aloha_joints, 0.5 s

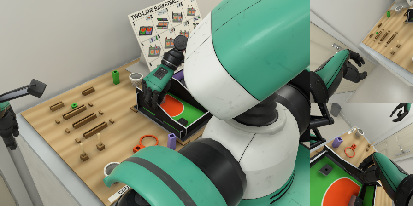R joints 71 66 -69 107 112 -65 -66, 450 -178 83, 12 6 -99, -9 99 5, 1, tips 15 39 124, 21 55 125, 4 54 125, -10 40 66, -22 39 60. L joints 78 84 -50 124 88 -74 21, 445 279 243, 0 0 -100, -94 34 -1, 24, tips 15 -27 124, 24 -67 125, 6 -66 125, -10 -40 66, -22 -40 59. Torso joints 256. Base. Camera -110 368 707, 57 -54 -62, -69 -72 0
[1.357, 1.469, -0.872, 2.162, 1.530, -1.288, 0.362, 0.25, 0.015, -0.027, 0.124, 0.024, -0.067, 0.125, 0.006, -0.066, 0.125, -0.010, -0.040, 0.066, -0.022, -0.040, 0.059, 1.247, 1.148, -1.207, 1.864, 1.947, -1.129, -1.144, 0.01, 0.015, 0.039, 0.124, 0.021, 0.055, 0.125, 0.004, 0.054, 0.125, -0.010, 0.040, 0.066, -0.022, 0.039, 0.060, 0.256, 0.000, 0.000, 0.000]

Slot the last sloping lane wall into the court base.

[1.357, 1.469, -0.872, 2.162, 1.530, -1.288, 0.362, 0.26, 0.015, -0.027, 0.124, 0.024, -0.066, 0.125, 0.006, -0.066, 0.125, -0.010, -0.040, 0.066, -0.021, -0.040, 0.059, 1.238, 1.149, -1.209, 1.862, 1.944, -1.122, -1.153, 0.00, 0.014, 0.046, 0.121, 0.020, 0.051, 0.124, 0.004, 0.050, 0.123, -0.010, 0.040, 0.065, -0.021, 0.039, 0.060, 0.256, 0.000, 0.000, 0.000]
